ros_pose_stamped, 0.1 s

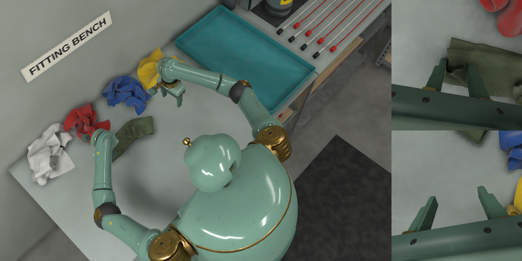R 603 -212 894, 0 0 -100, 100 9 0, 70. L 657 120 777, 21 -5 -98, 16 -98 9, 35. Base. Camera -127 427 2330, 34 -36 -87, -73 -69 1
right_pose: {position: {x: 0.6032, y: -0.2120, z: 0.8943}, orientation: {x: 0.675, y: 0.738, z: -0.002, w: 0.001}}
right_gripper: {position: 0.0704}
left_pose: {position: {x: 0.6575, y: 0.1203, z: 0.7766}, orientation: {x: 0.990, y: 0.085, z: 0.105, w: 0.035}}
left_gripper: {position: 0.0350}
base: {forward: 0.0000, left: 0.0000, turn_left: 0.000}

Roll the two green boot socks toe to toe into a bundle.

right_pose: {position: {x: 0.6039, y: -0.2121, z: 0.8943}, orientation: {x: 0.675, y: 0.738, z: -0.002, w: 0.001}}
left_pose: {position: {x: 0.6575, y: 0.1181, z: 0.7735}, orientation: {x: 0.990, y: 0.085, z: 0.107, w: 0.033}}
left_gripper: {position: 0.0311}
base: {forward: 0.0001, left: 0.0000, turn_left: 0.000}
